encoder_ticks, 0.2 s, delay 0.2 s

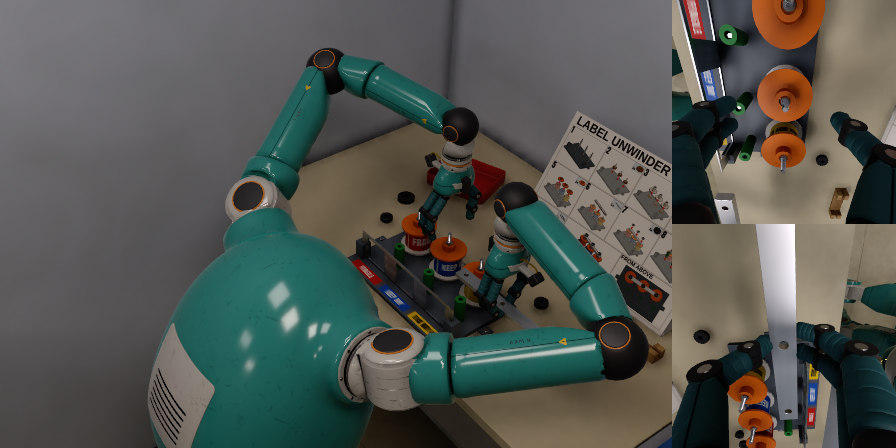R joints 115 67 -60 123 110 -99 -97, 388 -133 1001, 1 0 -100, -100 -5 -1, 17, tips 0 -18 144, 12 16 146, -12 17 146. L joints 141 63 -98 108 -62 82 71, 452 114 999, -1 2 -100, 100 3 -1, 90, tips 0 54 146, 12 -52 147, -12 -53 146. Torso joints 399. Base. Camera -437 -959 2104, 39 68 -63, 86 -51 -2
3354,2811,1368,3453,3299,918,940,17,0,-18,144,12,16,146,-12,17,146,3653,2764,936,3278,1338,2981,2853,90,0,54,146,12,-52,147,-12,-53,146,399,0,0,2048

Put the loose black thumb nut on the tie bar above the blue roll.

3400,2663,1343,3342,3271,905,981,2,0,16,125,12,-12,132,-12,-12,131,3663,2832,900,3232,1345,3011,3003,65,0,41,146,12,-40,147,-12,-40,146,398,0,0,2048
